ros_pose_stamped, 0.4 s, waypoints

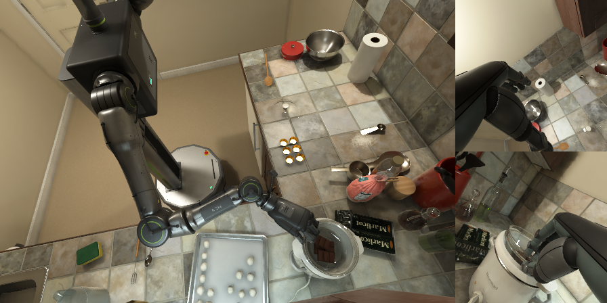R 612 -714 192, 38 -36 -86, 62 -59 52, 7, tips 18 42 148, 25 69 149, 4 66 149, -15 74 144, -33 64 130. L 710 -23 803, 0 0 -100, -100 0 0, 114, tips 18 13 147, 25 -124 148, 5 -124 149, -15 -125 145, -33 -123 122. Camera 421 -823 992, -3 50 -86, 98 -16 -13
right_pose: {position: {x: 0.6118, y: -0.7136, z: 0.1922}, orientation: {x: 0.884, y: 0.382, z: 0.105, w: 0.247}}
right_gripper: {position: 0.0071}
right_thumb: {thumb_x: 0.0181, thumb_y: 0.0424, thumb_z: 0.1478}
right_index: {index_x: 0.0249, index_y: 0.0689, index_z: 0.1493}
right_middle: {middle_x: 0.0038, middle_y: 0.0655, middle_z: 0.1495}
right_ring: {ring_x: -0.0150, ring_y: 0.0736, ring_z: 0.1439}
right_little: {little_x: -0.0325, little_y: 0.0642, little_z: 0.1304}
left_pose: {position: {x: 0.7095, y: -0.0230, z: 0.8033}, orientation: {x: -0.707, y: 0.707, z: 0.001, w: 0.000}}
left_gripper: {position: 0.1142}
left_thumb: {thumb_x: 0.0179, thumb_y: 0.0126, thumb_z: 0.1470}
left_index: {index_x: 0.0251, index_y: -0.1241, index_z: 0.1484}
left_middle: {middle_x: 0.0048, middle_y: -0.1245, middle_z: 0.1491}
left_ring: {ring_x: -0.0149, ring_y: -0.1251, ring_z: 0.1447}
left_little: {little_x: -0.0334, little_y: -0.1230, little_z: 0.1224}

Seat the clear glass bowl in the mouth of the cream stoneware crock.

right_pose: {position: {x: 0.6128, y: -0.7147, z: 0.1920}, orientation: {x: 0.884, y: 0.382, z: 0.105, w: 0.248}}
right_gripper: {position: 0.0235}
right_thumb: {thumb_x: 0.0180, thumb_y: 0.0327, thumb_z: 0.1475}
right_index: {index_x: 0.0248, index_y: 0.0744, index_z: 0.1492}
right_middle: {middle_x: 0.0048, middle_y: 0.0744, middle_z: 0.1494}
right_ring: {ring_x: -0.0150, ring_y: 0.0794, ring_z: 0.1449}
right_little: {little_x: -0.0331, little_y: 0.0778, little_z: 0.1304}
left_pose: {position: {x: 0.7098, y: -0.0232, z: 0.8034}, orientation: {x: -0.707, y: 0.707, z: 0.002, w: 0.000}}
